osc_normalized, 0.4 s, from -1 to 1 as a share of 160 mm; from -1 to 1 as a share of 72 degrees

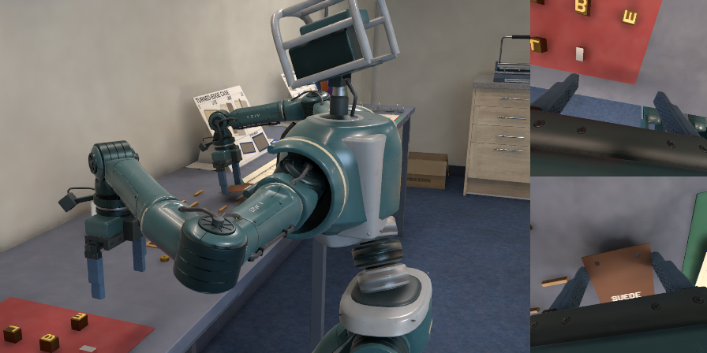R 475 -451 36, -17 0 -99, 0 -100 0, 89. L 311 387 115, 0 0 -100, -2 -100 0, 109. Base. Camera -267 1193 557, 35 -90 -26, -93 -36 0

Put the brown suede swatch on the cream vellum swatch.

[-0.017, 0.511, 0.193, -0.005, -0.023, 0.000, -0.40, 0.000, 0.000, 0.000, 0.000, 0.000, 0.000, -0.98, 0.000, 0.000, 0.000]
